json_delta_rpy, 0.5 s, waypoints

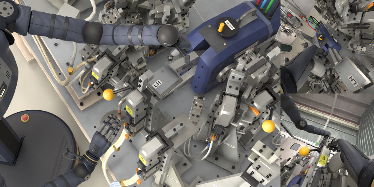R 501 4 643, 36 92 -16, 15 11 98, 76, tips 15 1 124, 21 92 125, 4 93 125, -12 93 121, -28 94 107. L 705 284 761, -21 -9 -97, -67 -71 21, 36, tips 15 -21 124, 21 -72 125, 4 -72 125, -13 -73 121, -28 -75 110. Camera 694 -549 2157, -6 42 -91, 98 19 2

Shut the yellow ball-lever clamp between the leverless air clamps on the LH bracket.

{"right": {"position": {"x": -2.1, "y": 39.7, "z": -20.2}, "rotation": {"roll": 3.5, "pitch": 2.0, "yaw": -2.0}, "thumb": {"thumb_x": 0.1, "thumb_y": 0.9, "thumb_z": 0.1}, "index": {"index_x": 0.0, "index_y": -0.1, "index_z": -0.3}, "middle": {"middle_x": 0.0, "middle_y": -0.2, "middle_z": 0.0}, "ring": {"ring_x": 0.0, "ring_y": 0.3, "ring_z": 0.0}, "little": {"little_x": 0.0, "little_y": 0.2, "little_z": 0.5}}, "left": {"position": {"x": -45.7, "y": 35.4, "z": 14.9}, "rotation": {"roll": 2.2, "pitch": -13.5, "yaw": -14.1}, "index": {"index_x": -0.1, "index_y": 0.1, "index_z": -0.1}, "middle": {"middle_x": 0.0, "middle_y": -0.1, "middle_z": 0.0}, "ring": {"ring_x": 0.0, "ring_y": -0.1, "ring_z": 0.0}, "little": {"little_x": 0.0, "little_y": -0.2, "little_z": 0.0}}}
